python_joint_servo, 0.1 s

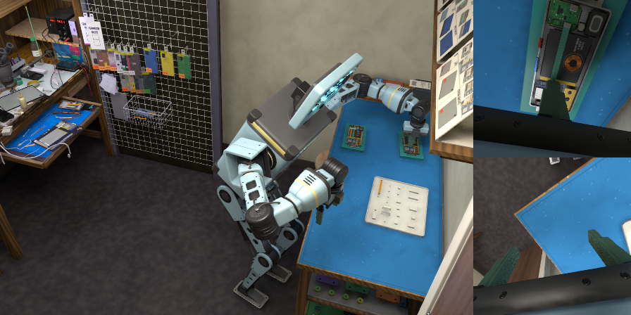R joints 129 51 -77 124 -71 104 -104, 389 -212 1057, 0 0 -100, 0 100 0, 110. L joints 91 85 -66 90 88 -87 -61, 430 588 891, 0 0 -100, 91 42 0, 0. Torso joints 398. Base. Camera 850 -1358 2329, -47 60 -65, 79 61 0
right.servo_j([2.259, 0.895, -1.350, 2.169, -1.240, 1.807, -1.813])
right.gripper.move(0.110)
left.servo_j([1.583, 1.483, -1.149, 1.565, 1.530, -1.525, -1.062])
left.gripper.move(0.000)
torso.move(0.398)
base.move(0.000, 0.000, 0.000)

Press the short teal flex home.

left.servo_j([1.585, 1.490, -1.145, 1.559, 1.533, -1.531, -1.075])
